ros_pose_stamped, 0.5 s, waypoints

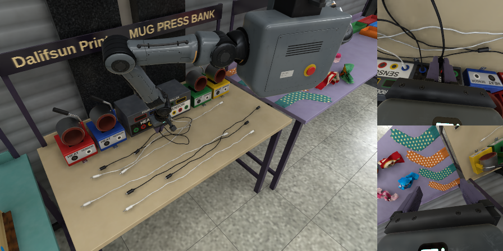R 541 -374 1342, 0 0 -100, 0 100 0, 94. L 228 462 892, 33 10 -94, -30 96 0, 13. Base. Camera -694 587 1730, 71 -22 -66, -30 -95 0
right_pose: {position: {x: 0.5408, y: -0.3740, z: 1.3422}, orientation: {x: 0.000, y: 1.000, z: 0.000, w: 0.000}}
right_gripper: {position: 0.0940}
left_pose: {position: {x: 0.2281, y: 0.4624, z: 0.8923}, orientation: {x: -0.147, y: 0.973, z: 0.027, w: 0.176}}
left_gripper: {position: 0.0130}
base: {forward: 0.0000, left: 0.0000, turn_left: 0.000}

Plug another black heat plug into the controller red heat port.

right_pose: {position: {x: 0.5407, y: -0.3740, z: 1.3423}, orientation: {x: 0.000, y: 1.000, z: 0.000, w: 0.000}}
left_pose: {position: {x: 0.2696, y: 0.5069, z: 0.8551}, orientation: {x: -0.171, y: 0.969, z: 0.032, w: 0.173}}
left_gripper: {position: 0.0004}
base: {forward: 0.0002, left: 0.0000, turn_left: 0.000}
